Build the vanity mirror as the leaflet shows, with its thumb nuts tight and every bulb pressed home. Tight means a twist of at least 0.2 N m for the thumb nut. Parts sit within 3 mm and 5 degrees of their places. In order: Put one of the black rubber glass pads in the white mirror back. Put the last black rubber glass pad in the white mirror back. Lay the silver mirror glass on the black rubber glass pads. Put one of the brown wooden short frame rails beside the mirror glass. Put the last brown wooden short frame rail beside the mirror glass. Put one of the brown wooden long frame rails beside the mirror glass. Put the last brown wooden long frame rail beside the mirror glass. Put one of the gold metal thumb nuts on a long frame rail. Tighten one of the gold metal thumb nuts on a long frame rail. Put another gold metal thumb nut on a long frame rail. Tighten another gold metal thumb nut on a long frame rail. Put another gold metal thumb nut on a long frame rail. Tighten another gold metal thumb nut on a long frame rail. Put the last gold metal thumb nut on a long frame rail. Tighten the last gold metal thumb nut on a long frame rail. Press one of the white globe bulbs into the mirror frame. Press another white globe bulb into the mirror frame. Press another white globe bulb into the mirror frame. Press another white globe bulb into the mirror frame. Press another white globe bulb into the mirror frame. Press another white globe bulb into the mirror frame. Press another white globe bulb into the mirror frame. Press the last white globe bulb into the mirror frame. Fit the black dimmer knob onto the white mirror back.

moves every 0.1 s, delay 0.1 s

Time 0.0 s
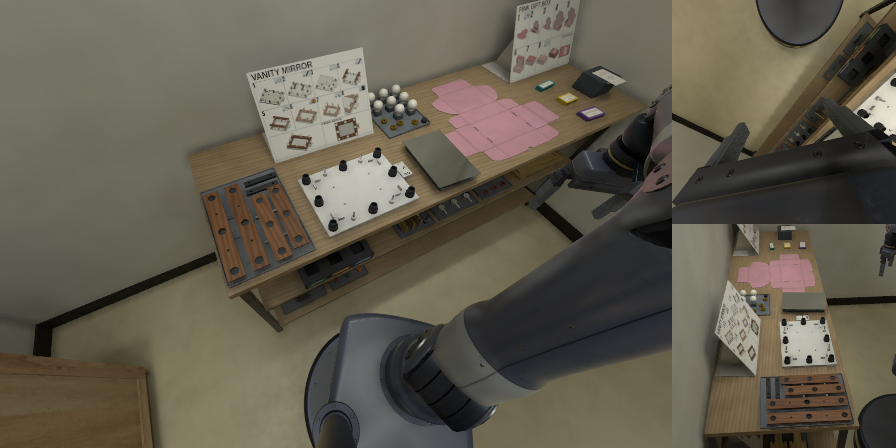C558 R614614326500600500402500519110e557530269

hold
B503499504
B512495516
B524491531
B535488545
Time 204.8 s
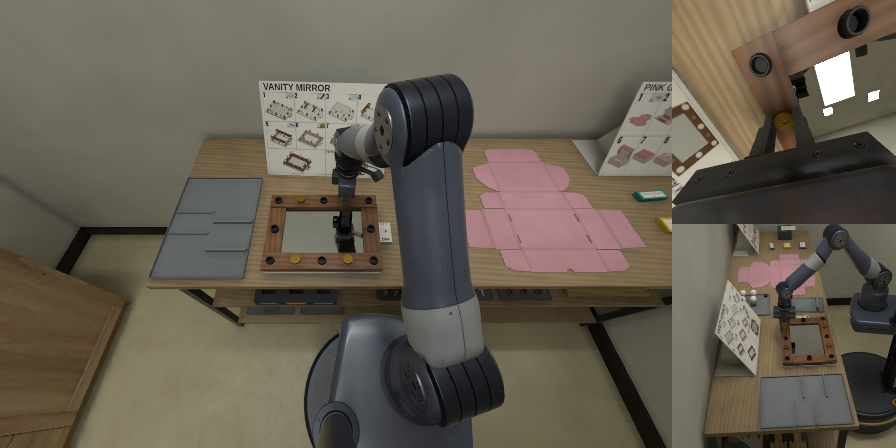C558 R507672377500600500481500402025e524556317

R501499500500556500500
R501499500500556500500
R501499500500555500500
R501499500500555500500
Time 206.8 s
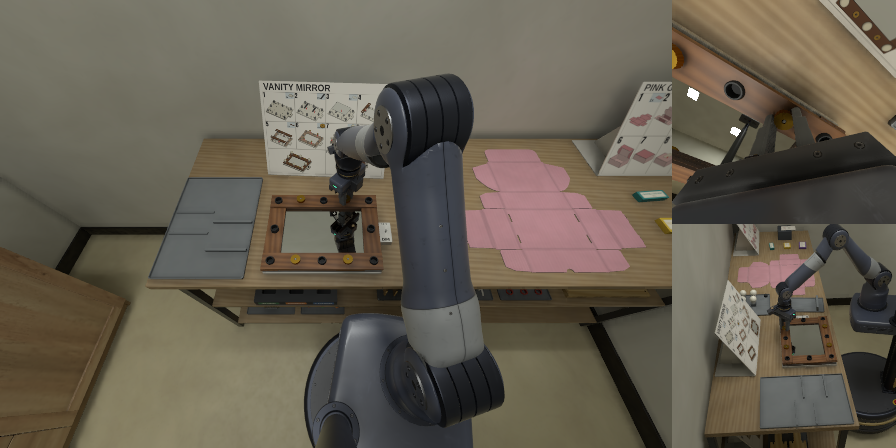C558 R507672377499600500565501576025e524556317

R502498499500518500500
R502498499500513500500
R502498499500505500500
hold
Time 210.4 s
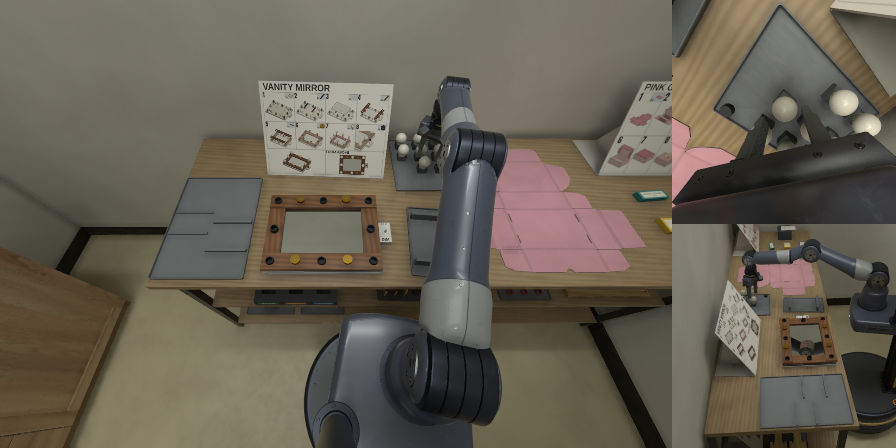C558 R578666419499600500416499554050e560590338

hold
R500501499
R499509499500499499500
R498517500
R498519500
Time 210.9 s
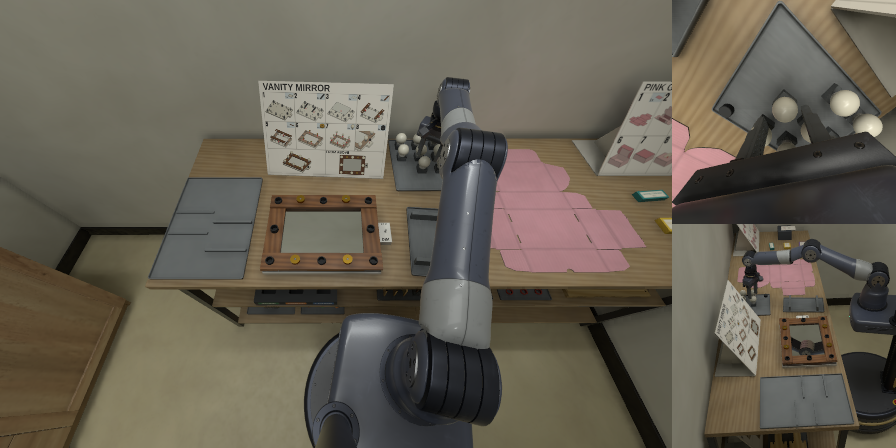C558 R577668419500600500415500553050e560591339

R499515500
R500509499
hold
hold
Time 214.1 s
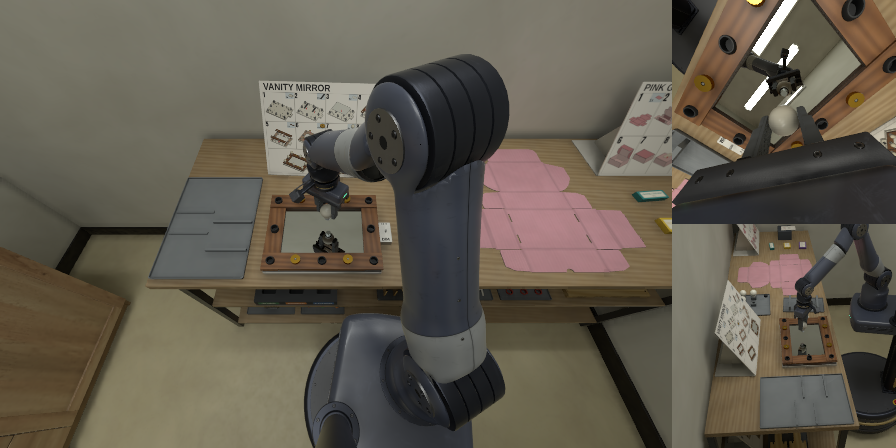C558 R490659353501600500415501553038e519542298

R452499461
R453500461
R453500463
R456501467
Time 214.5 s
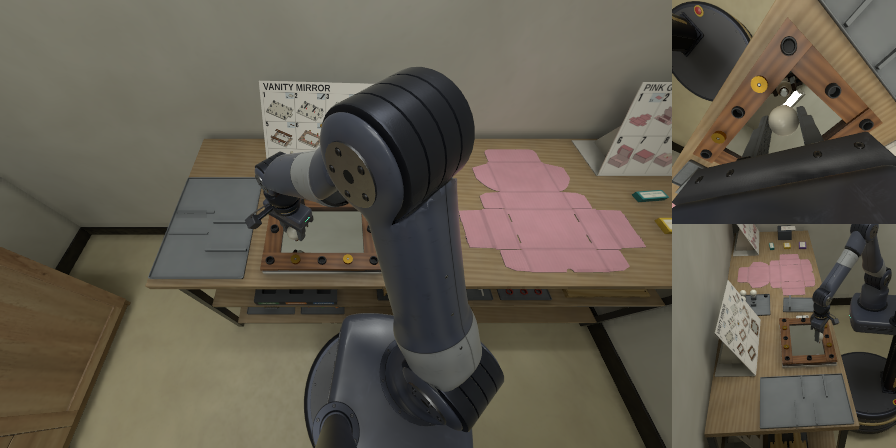C558 R468659335501600501415501553038e509542290

R467505476
R481508487
R492506495
hold
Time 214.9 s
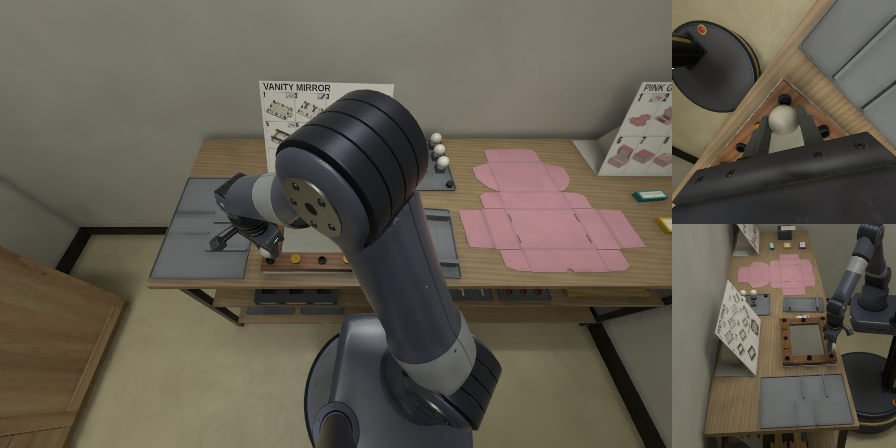C558 R454661325501600500415501553038e502544286

R501500500
hold
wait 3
R502499500
hold
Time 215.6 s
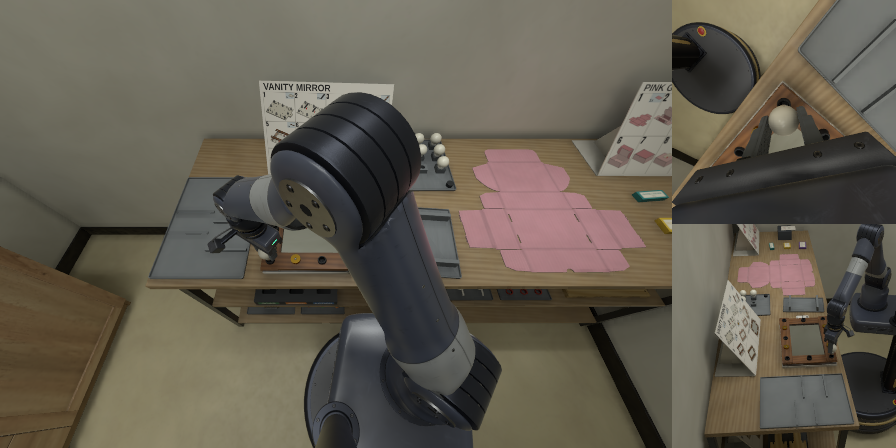C558 R453661324501600500415501553038e501544286

hold
hold
R500503500
R499506500501500501500
R499507500
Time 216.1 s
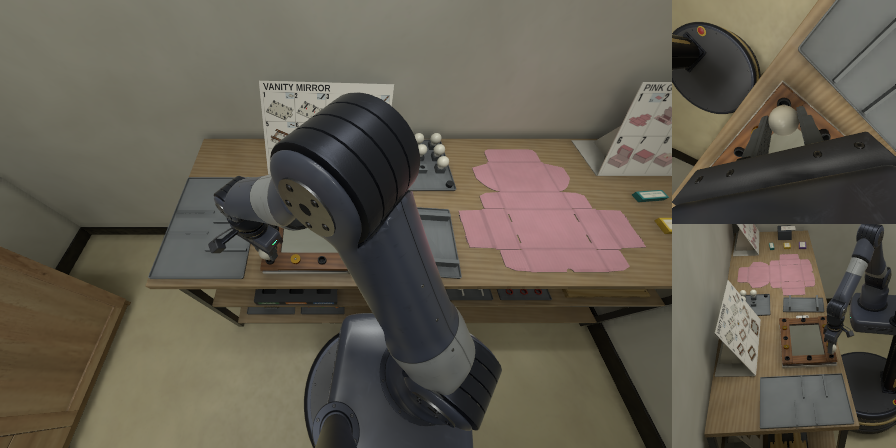C558 R453662324501600500415500553038e501545287

R500506500
R501508500
R501509499
R501511500
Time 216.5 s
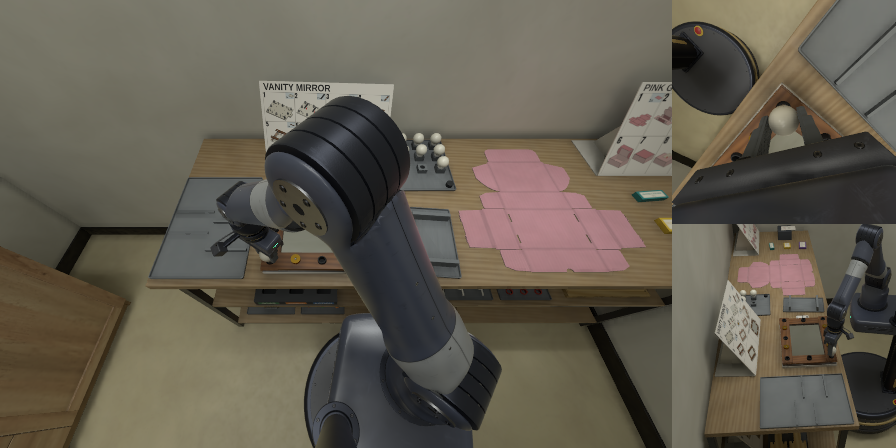C558 R453666324500600501415500553038e499546288

R501510500
R500507500
hold
R500505500
R500503500
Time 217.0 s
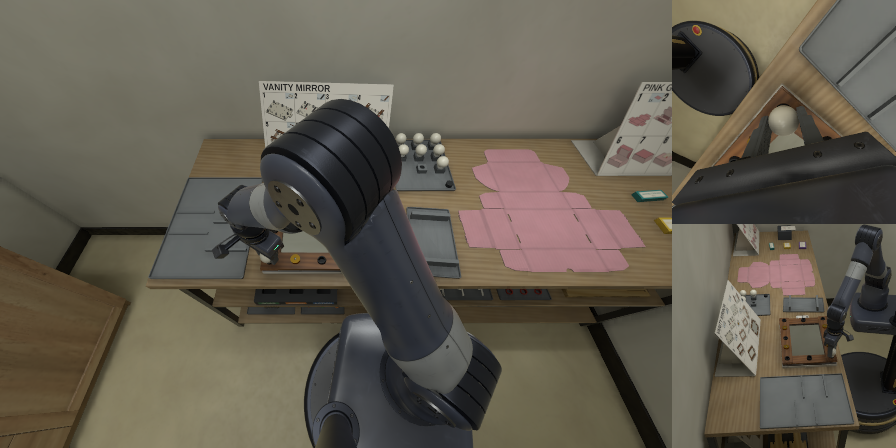C558 R452668324500600501415500553038e498547289

hold
hold
R500502500500500501519
hold
R501501500
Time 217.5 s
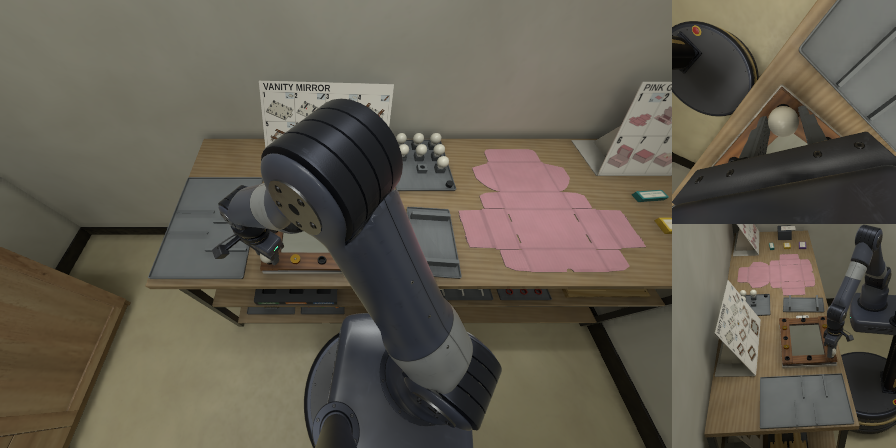C558 R452668324500600501415499553047e498547289

hold
R502492500
R502482500
R512477507501499500500
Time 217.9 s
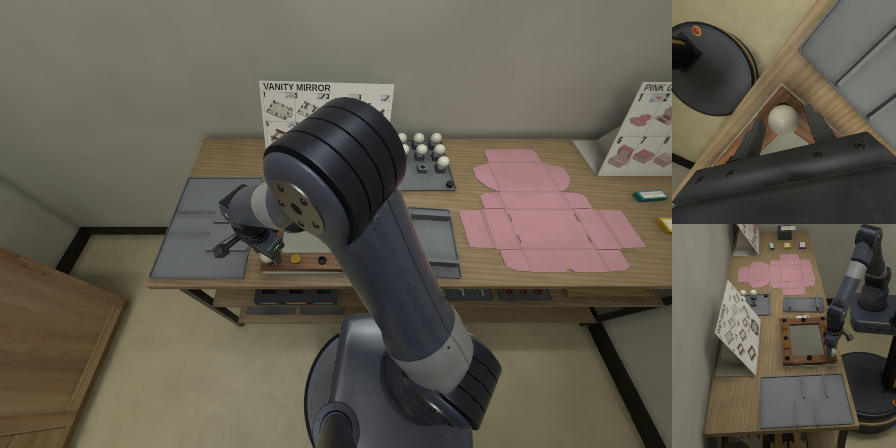C558 R453666324499600501415499553057e499547288

R531480519501498499500
R546488529501498499500
R553497534502498499500
R555500537502497498493
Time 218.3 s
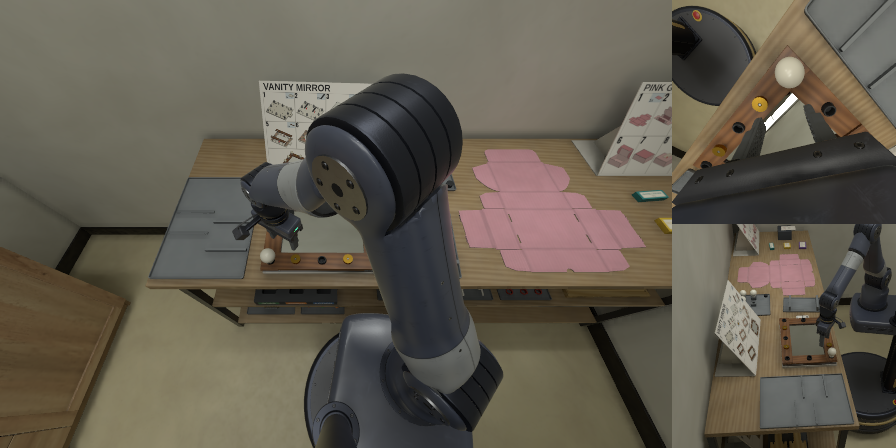C558 R467659334500600503414499551057e508542288

R555499538502497498500
R555499537503497499500
R554499535503497499500
R553499535503497498500
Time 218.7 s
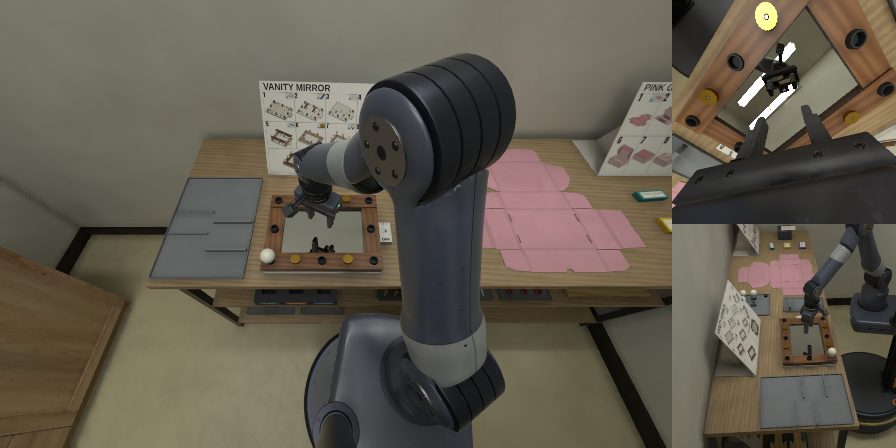C558 R491659350501600506412498547050e518541294

R552499536503497498500
R553499536502497499500
R554500537502497499500
R555501537503498498500
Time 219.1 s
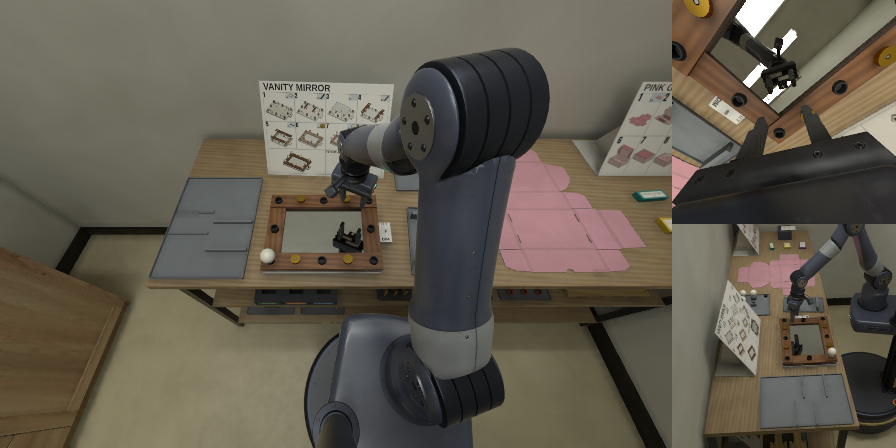C558 R514659366502600509410498543050e528542301

R556500538503498498500
R556500537502497498500
R556501535502497498500
R554501533503497499500
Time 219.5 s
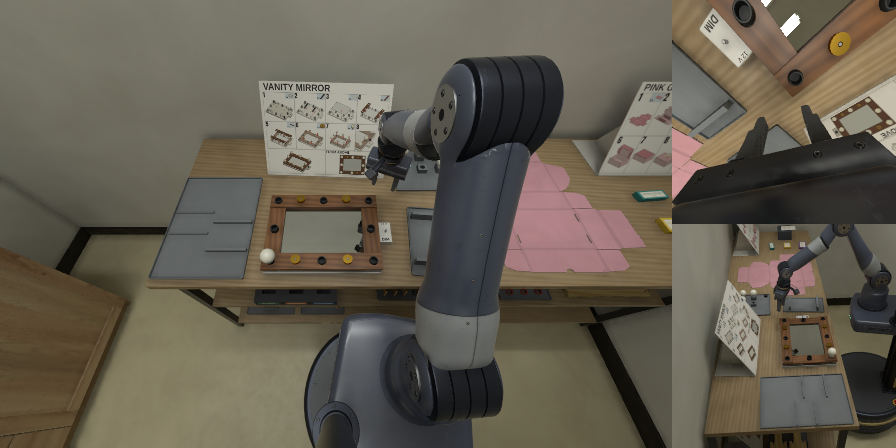C558 R538659383504599512408499539050e538547309

R555500535503497499500
R555500535503497498500
R555500534503497498500
R555499534502498499500
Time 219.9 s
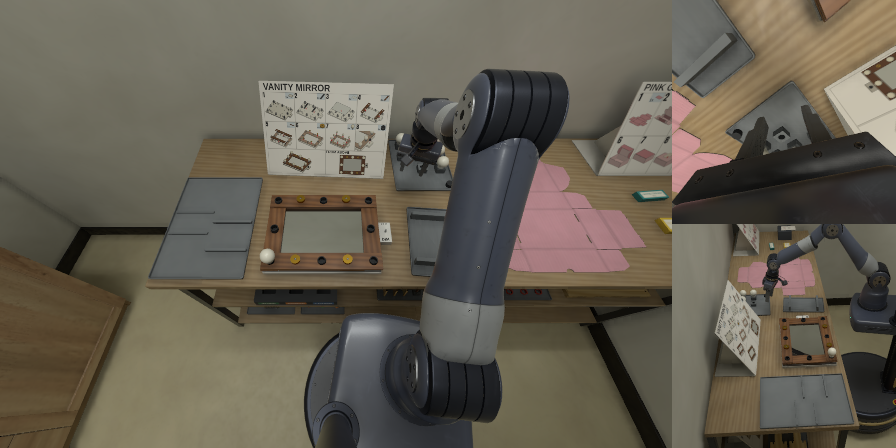C558 R562660398505599516406499535050e549554318

R554499535502498499500
R553501534503497498500
R550503531503497498500
R538508523
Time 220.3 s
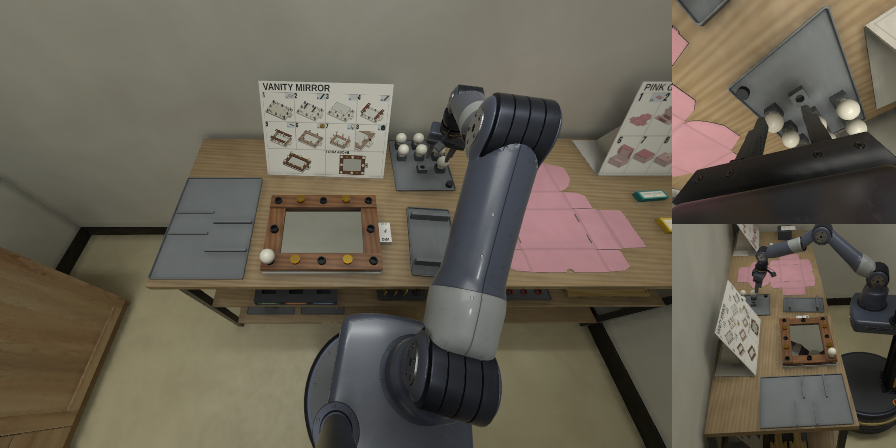C558 R585660413506598518405500531050e560567326

R519515512
R506514504
hold
R500500499501499500500
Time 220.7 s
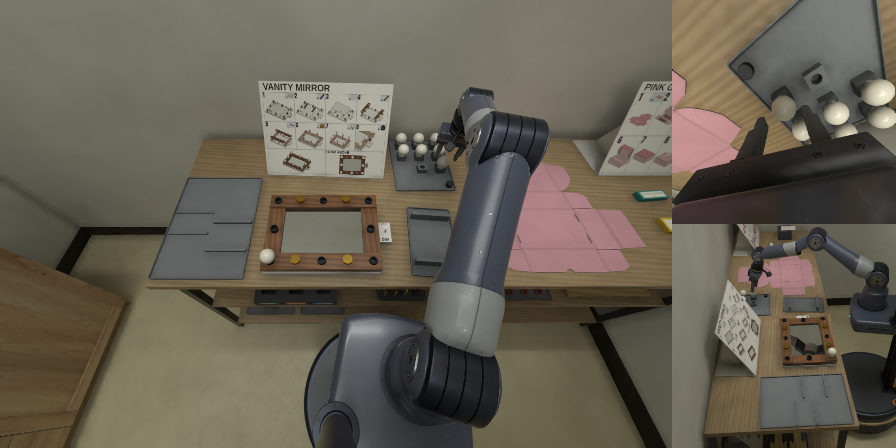C558 R593665418506598519405500530050e566577331

hold
hold
R500510501500501500500
R500520503
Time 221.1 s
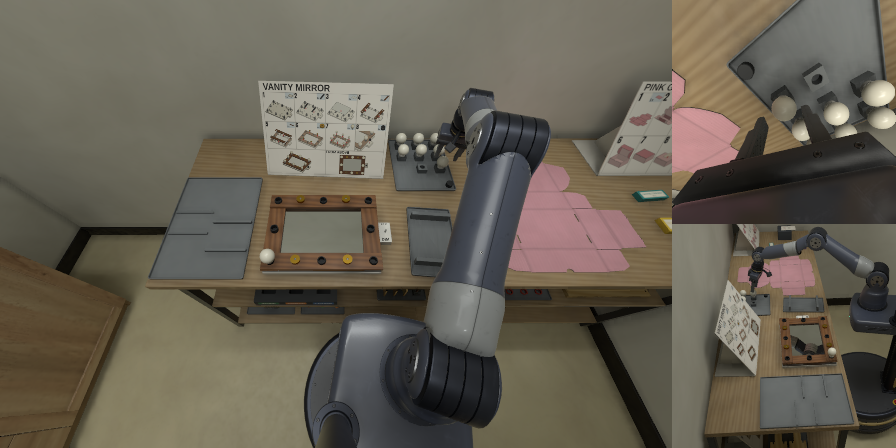C558 R593666419506598520404500529050e566577331

R500521503
R500516502
R500509501
R500503500
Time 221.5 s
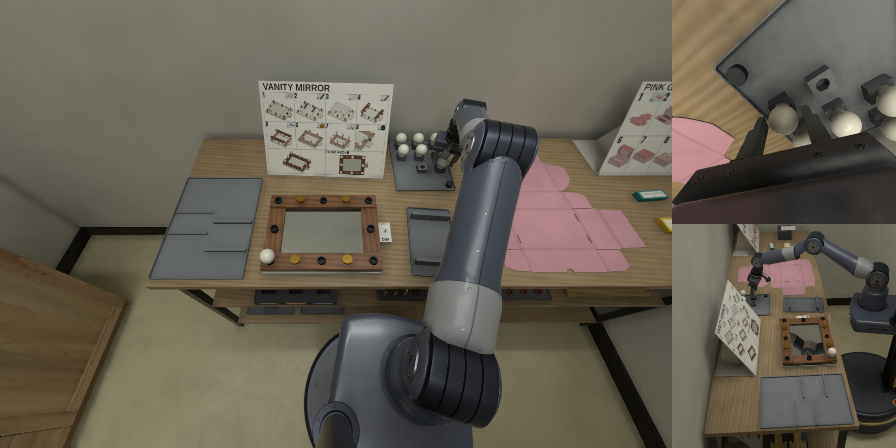C558 R593675420506598520405500530050e567583334

hold
R500498499501500499460
R500499499500500499460
R500499499500500500460
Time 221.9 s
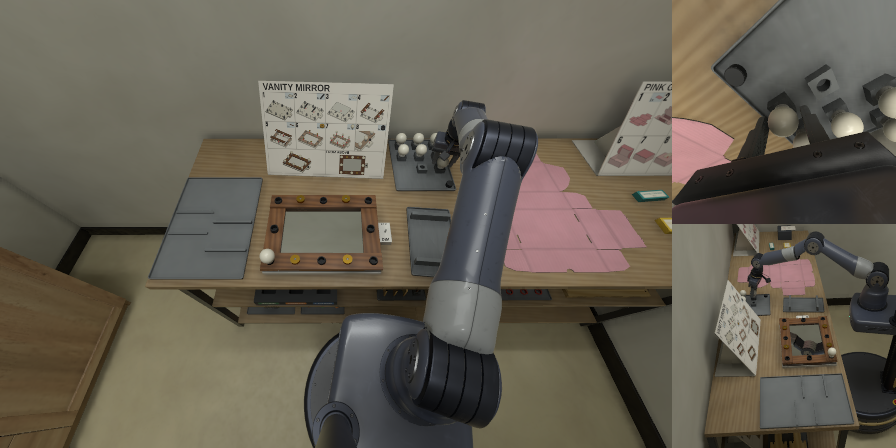C558 R593675420507598520405500530042e567583334

R500500499500500500460
hold
hold
R501490499
R501480499
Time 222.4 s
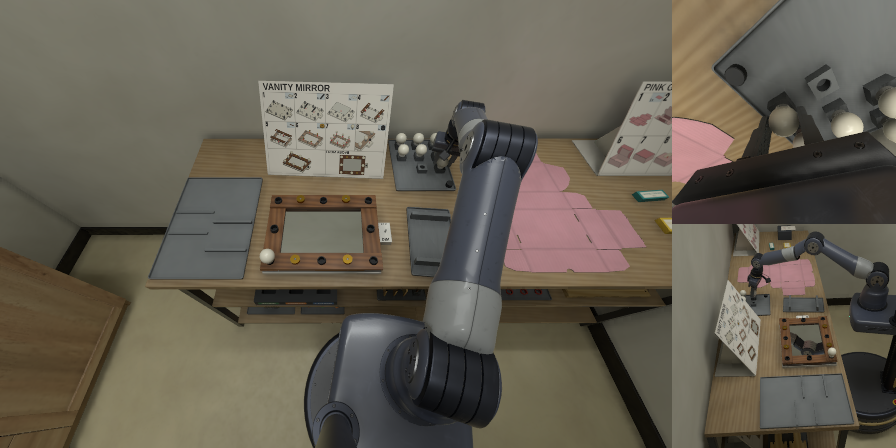C558 R593675420507598520405501530038e567583334

R499469497
R495465492
R480471480
R464483466
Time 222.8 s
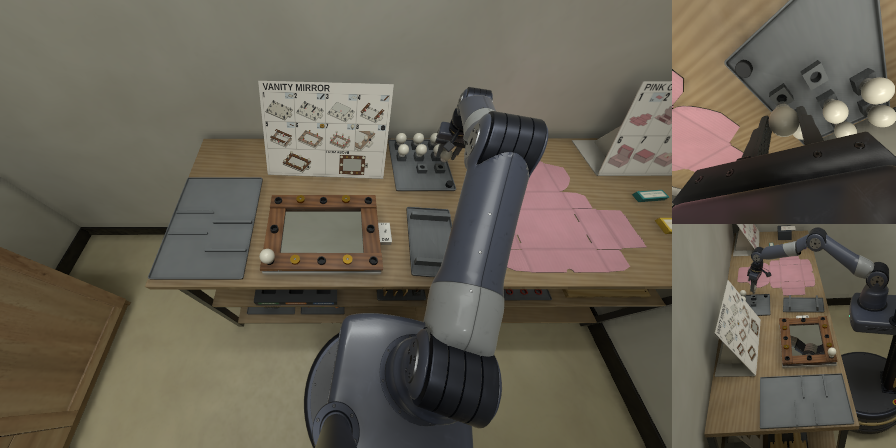C558 R592663419507598520405501530038e565576331

R455491459
R453495457
R453500457
R455502457
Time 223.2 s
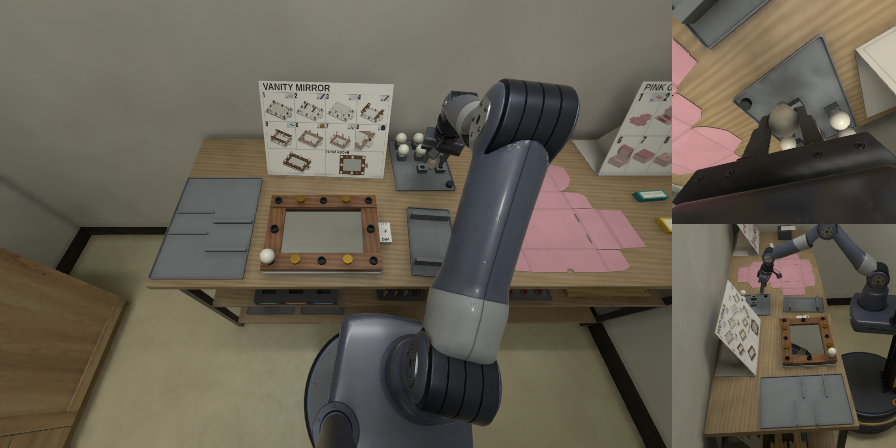C558 R574658403507598521405501530038e556557319

R454501457
R452499456
R451499456
R453500457
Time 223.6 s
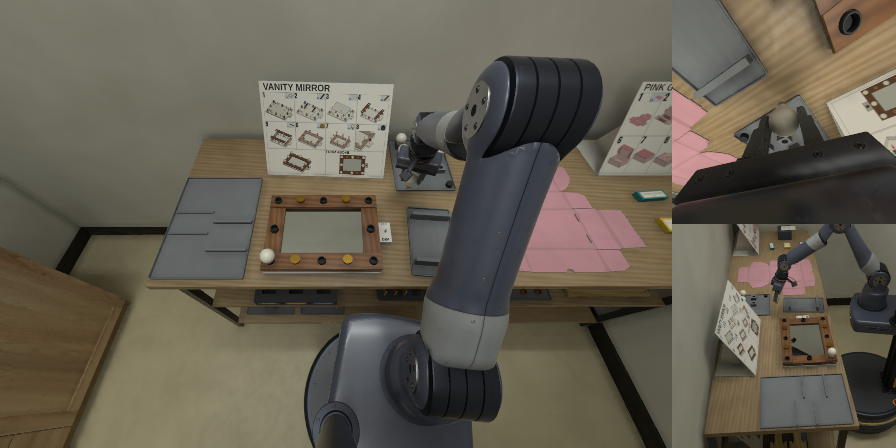C558 R554659384507598520405501530038e546546308

R454500457
R454500458
R453500458
R453500459
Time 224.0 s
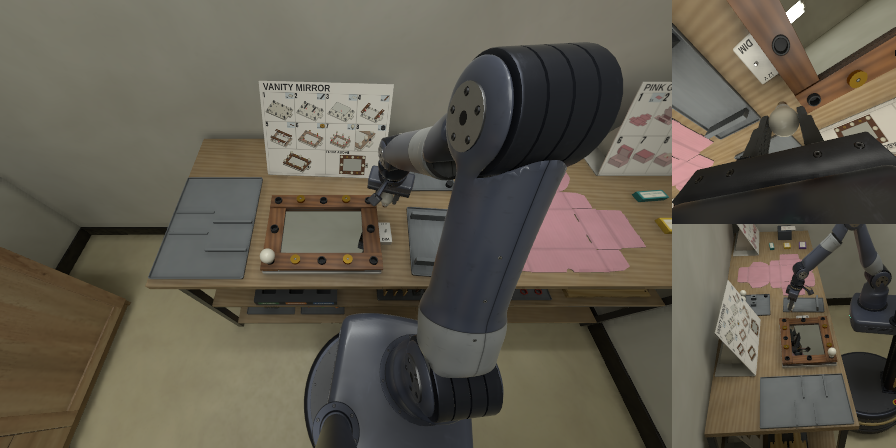C558 R533659365507598520405501530038e536539297

R454500458
R456499459
R455498458
R454498459
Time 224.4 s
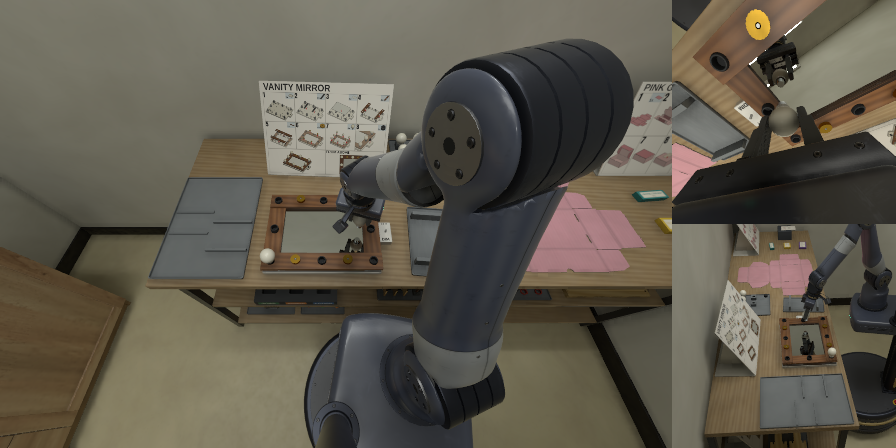C558 R513659347507598521405501530038e529535287

R454499460
R459501464
R471506474
R483510485
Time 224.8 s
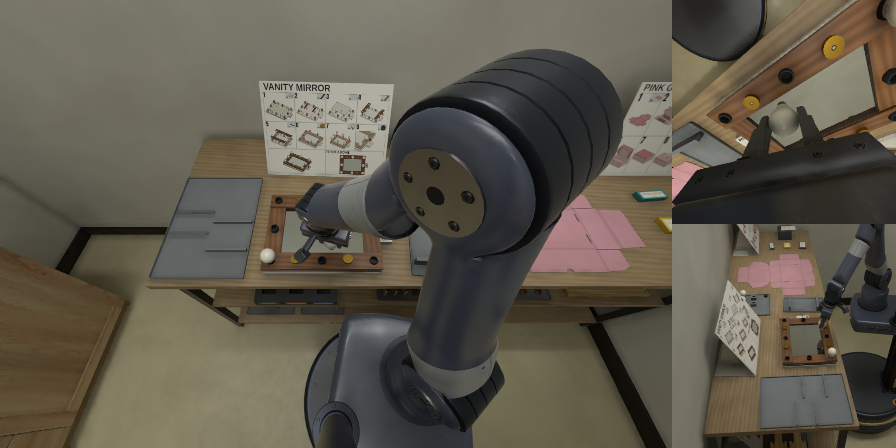C558 R493659329507598521405501530038e522534279

R493507494
hold
R501500500
hold
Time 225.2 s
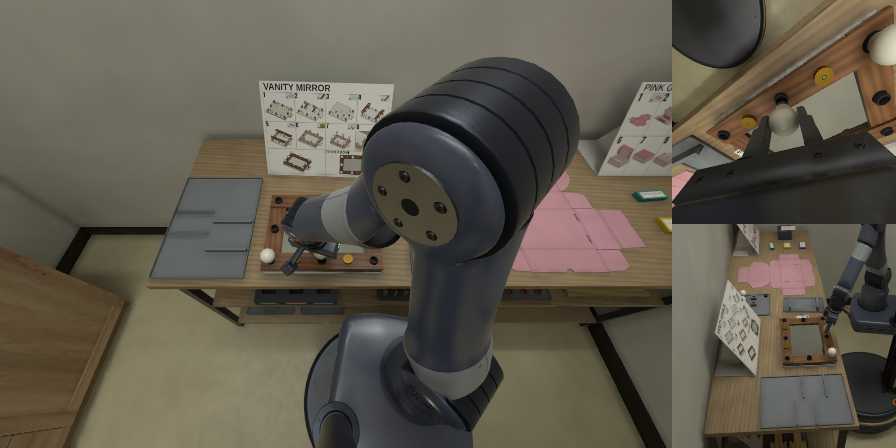C558 R489662325507598520405501530038e518535279

hold
hold
R500502499501500501500
R501505498
R501506498
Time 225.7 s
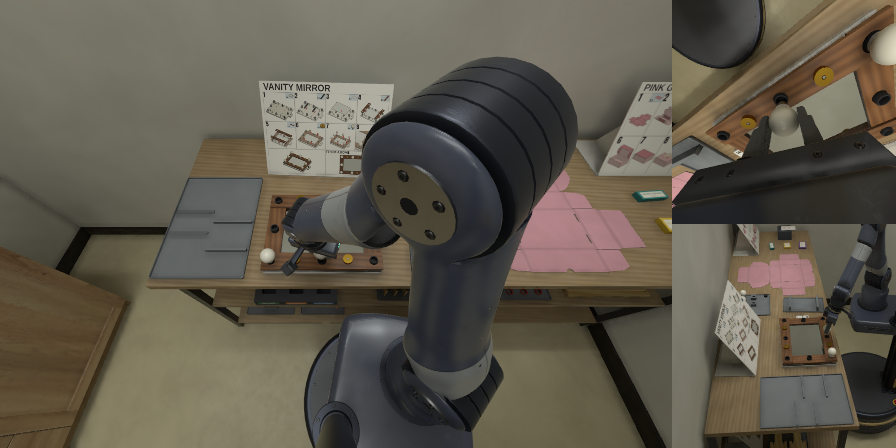C558 R489662325506598521405500530038e518535279

R501507499
R501508499
R501510499
R501510499
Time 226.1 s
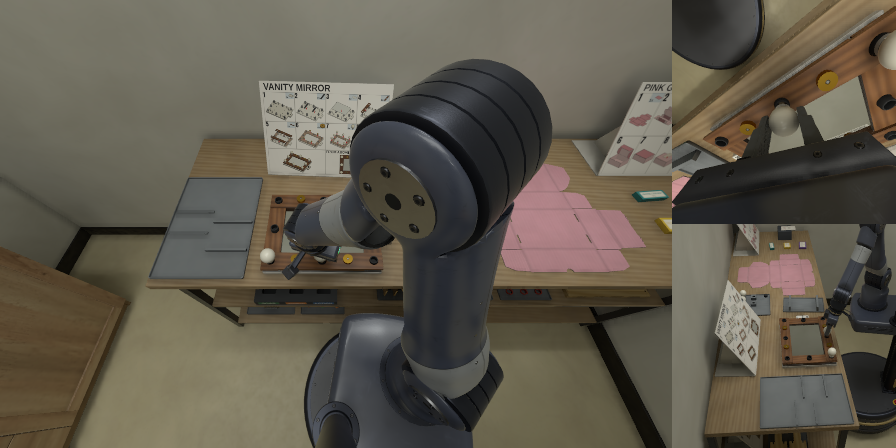C558 R489666325506598521405500530038e516536281

R501509499
R501507499
hold
R501505499
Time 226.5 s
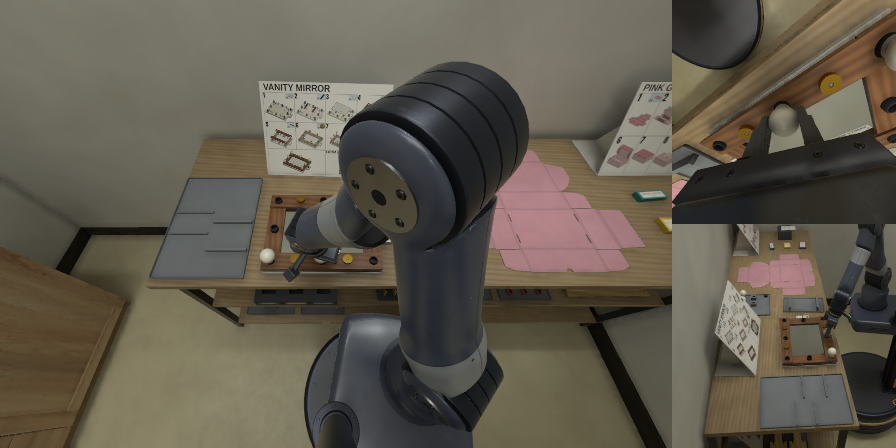C558 R489668325506597522405499530038e514537283

R501503499
R501502499
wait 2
R501502499499500500519
hold
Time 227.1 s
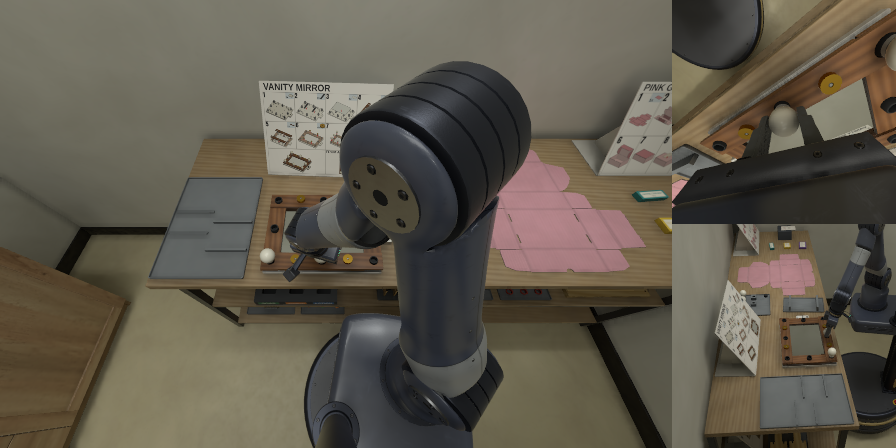C558 R489668325506597521405499530038e514537283

hold
hold
hold
hold
R501493500
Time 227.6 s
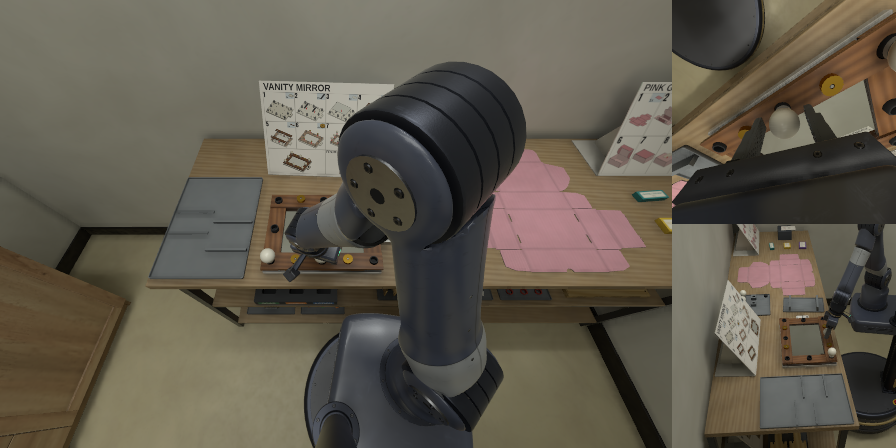C558 R489668325506598521405500530057e514537283

R502482500
R510478510501500500500
R523483527502499500500
R534490540502499500500
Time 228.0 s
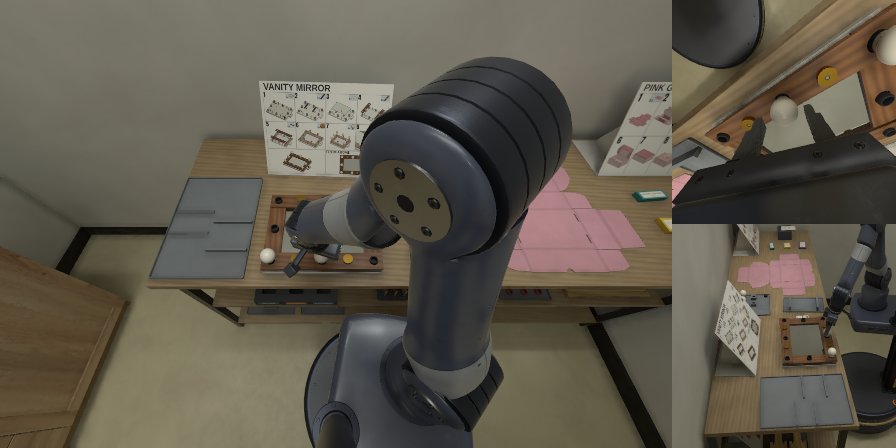C558 R491662326506598521405499530057e519535280

R540495545503499499500
R542498547503499499493
R542500548503498499500
R542500549503498499500
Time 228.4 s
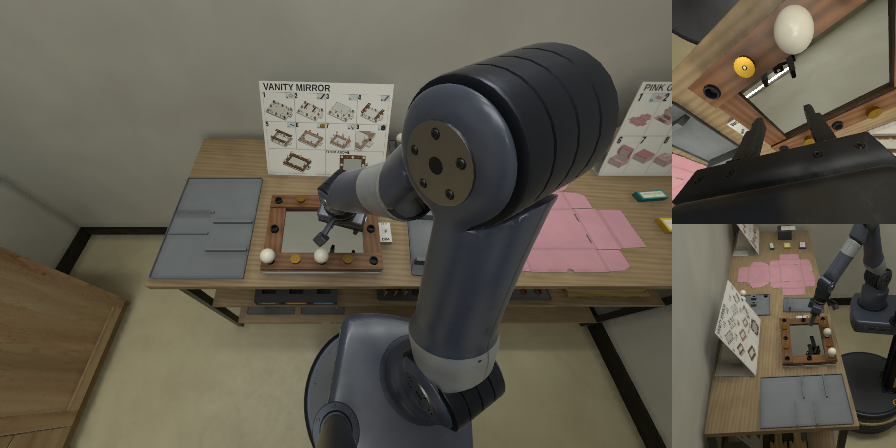C558 R506659345506597524404499528053e526535286

R541499550503499498500
R541499550503499498500
R542500552504498499500
R542500551504499499500
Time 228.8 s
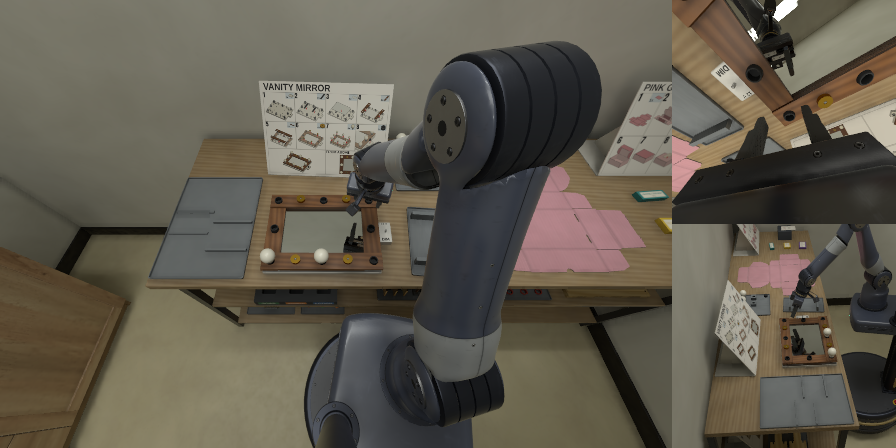C558 R526659370507596529403499525050e534540300

R544500552503499499500
R543500551503498499500
R541501550503498499500
R540500549503499499500
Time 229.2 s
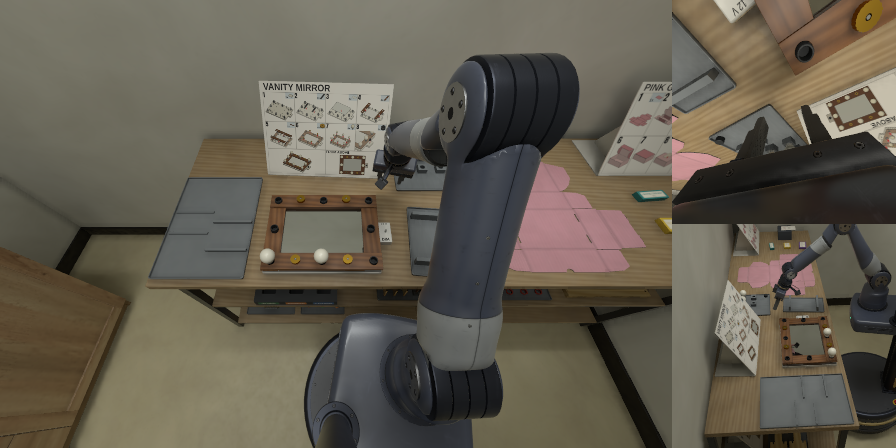C558 R542660390507594532403499523050e540546309

R540499547504499499500
R540499547504499498500
R540499548503499498500
R539501548503498499500
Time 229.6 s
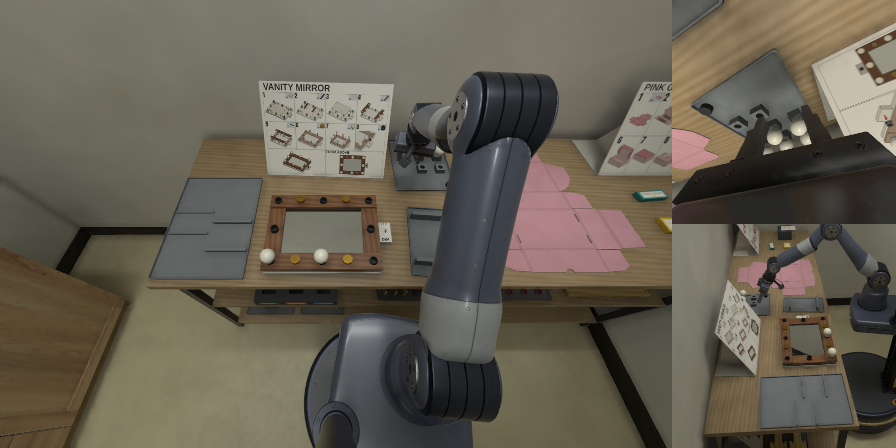C558 R560659411508593536402500521050e549557321

R538504545503498499500
R529510534
R515517518502500500500
R504515506502500500500
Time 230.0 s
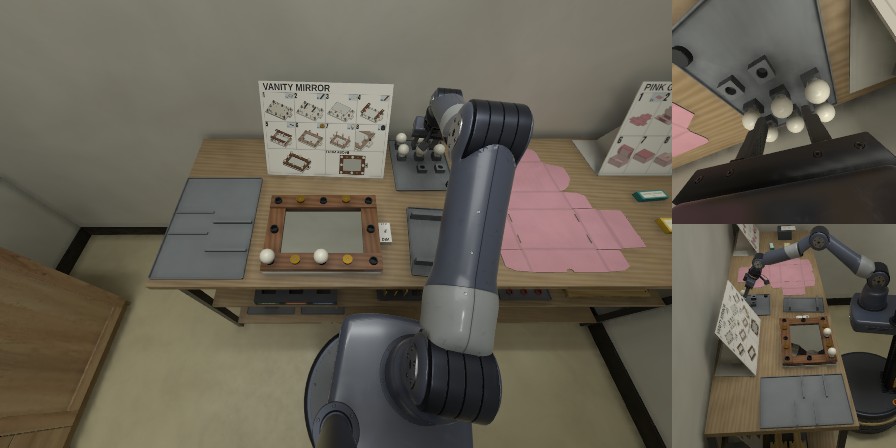C558 R575662430508592539402500519050e556573331

R500507501
hold
hold
hold
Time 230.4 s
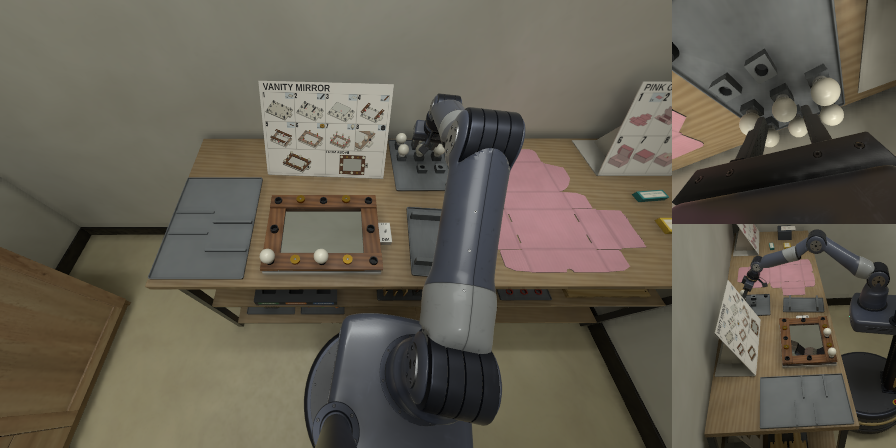C558 R576666432508591540402500519050e557577333

hold
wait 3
R500508503
R501517507
R502519508
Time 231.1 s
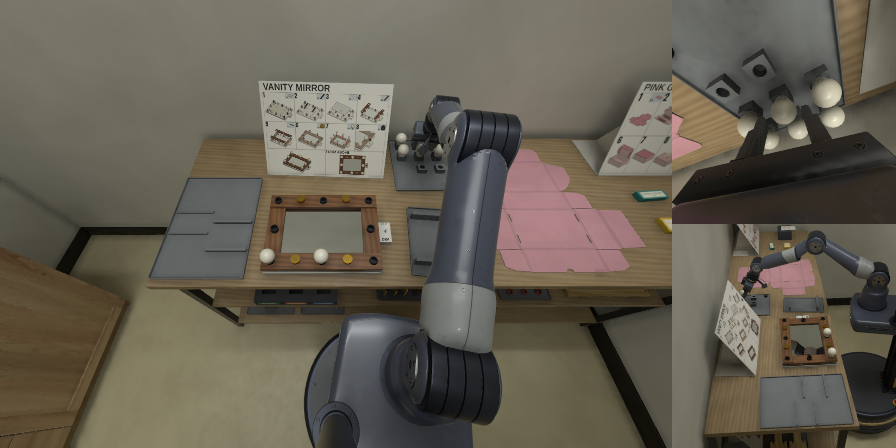C558 R576669433508591540402500519050e557578334

R502514506
R501508503
hold
hold
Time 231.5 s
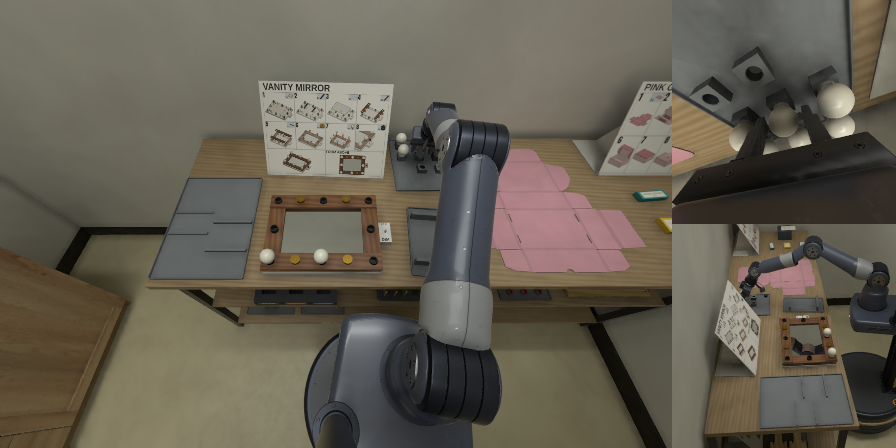C558 R577674436508591540402500519050e558585337

R501499499500499500460
R501499499500499500460
R500499499500500500460
hold
R500499499
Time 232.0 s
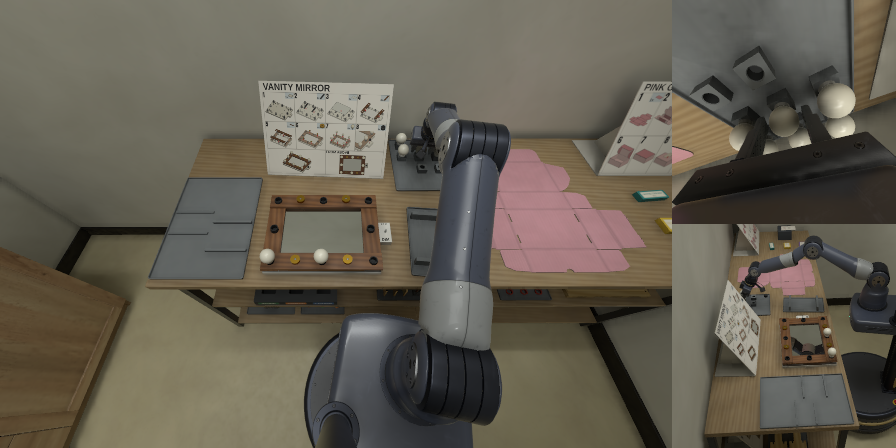C558 R577674436508591540402500519050e558585337

hold
R501499499500500500460
hold
R500499499
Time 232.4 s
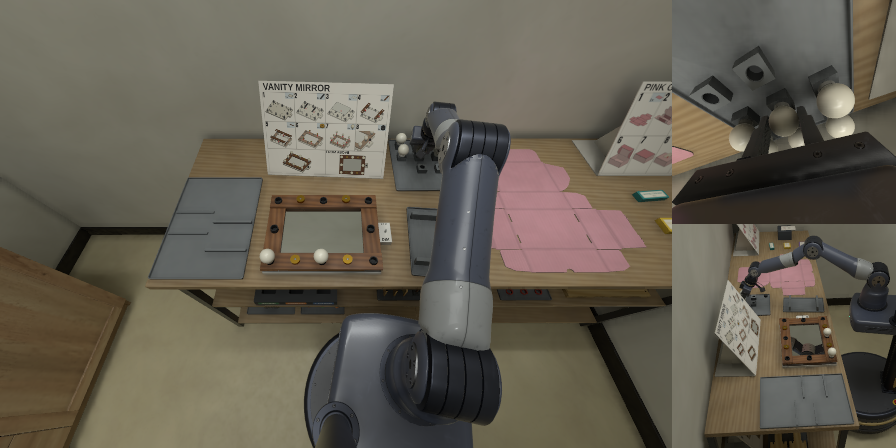C558 R577674436508591540402500519038e558585337

hold
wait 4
R500489499
R500477499
R498466495
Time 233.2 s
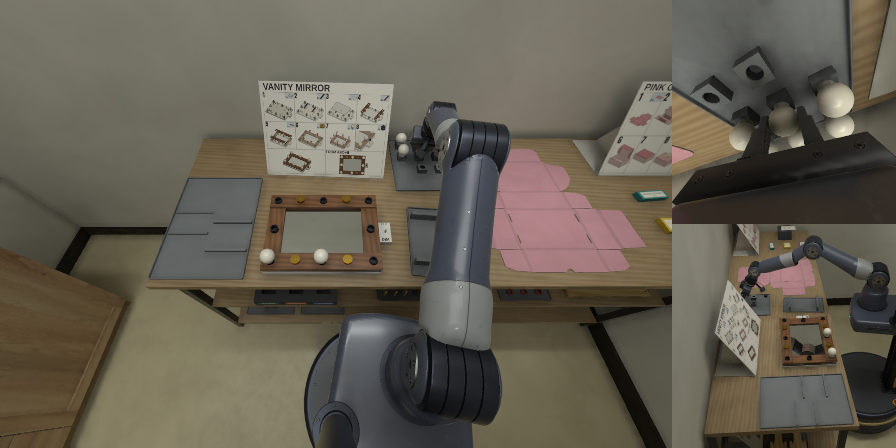C558 R577673436508591540402500519038e558584336

R495461488500501500500
R486472469500504500500
R478487451500507500500
R473495442500508500500
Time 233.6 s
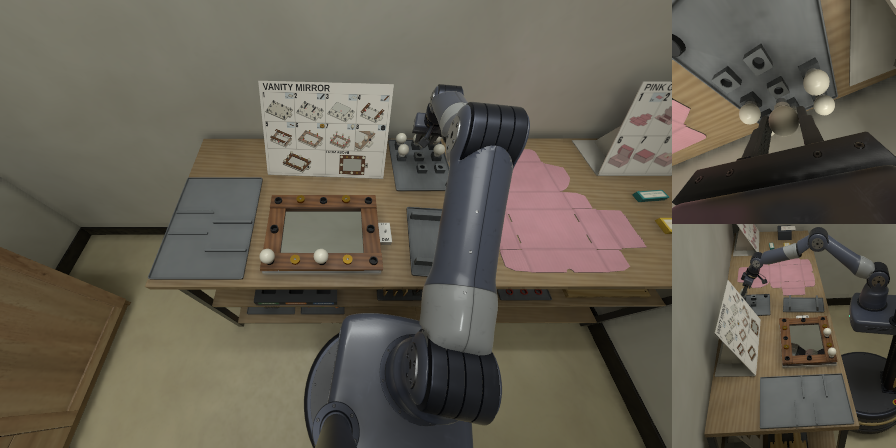C558 R574659429509591540402500521038e555570330

R471497441499508500500
R471499440499508500500
R472499440499508500500
R472499439499509501500
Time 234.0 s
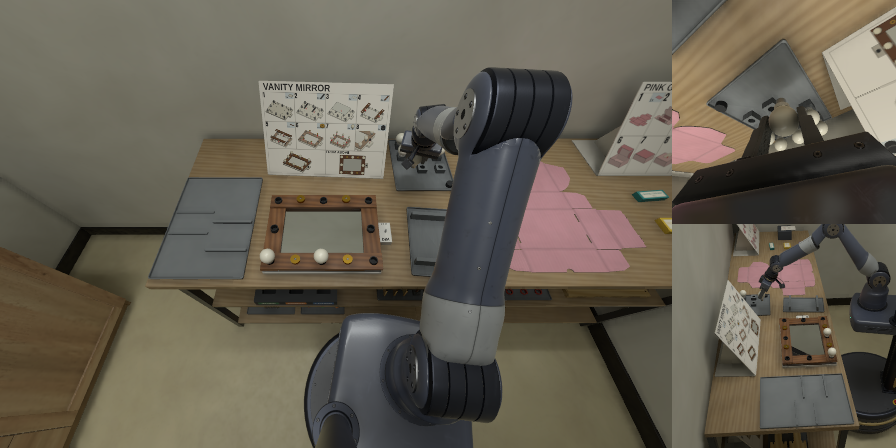C558 R562658404514591539406500533038e548551315

R473499438500509501500
R473500437500508500500
R473500439499508500500
R473500439499509500500
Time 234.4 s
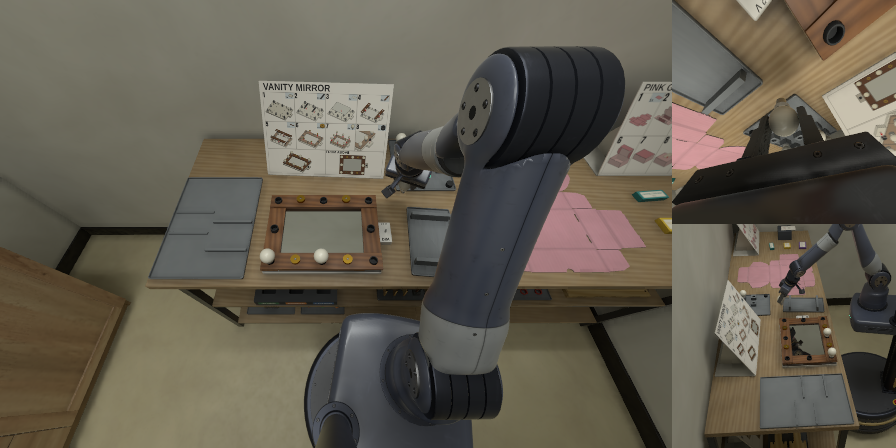C558 R550657377518591537411500545038e541540300

R473500439499509500500
R473501440500508500500
R473501440500508500500
R474500441499508501500
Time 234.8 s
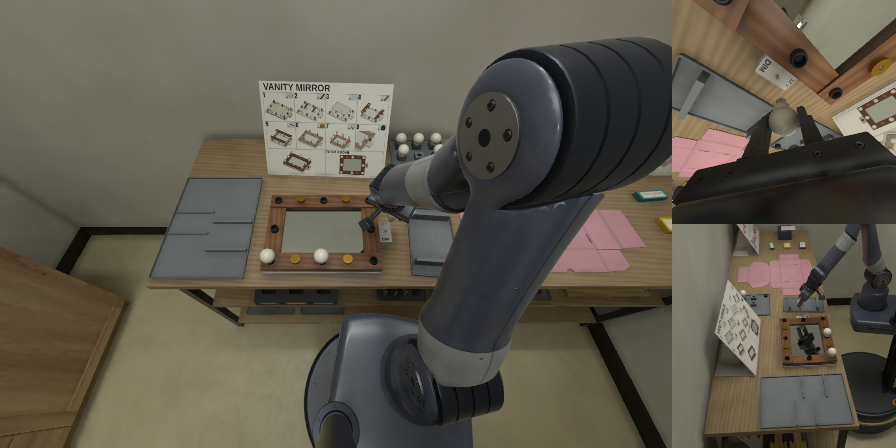C558 R538658350523591534417500556038e535533285

R475501445499508501500
R481506459499506500500
R488511476499503500500
R494509489
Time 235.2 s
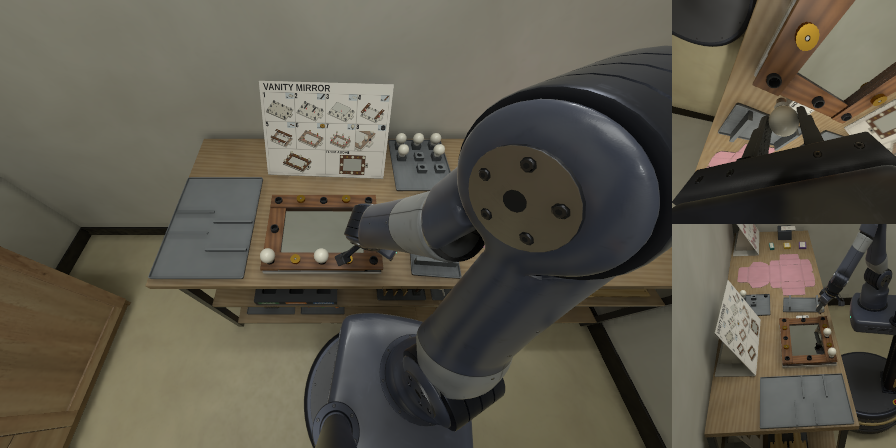C558 R527659328527591532424500564038e531531275

hold
hold
hold
hold
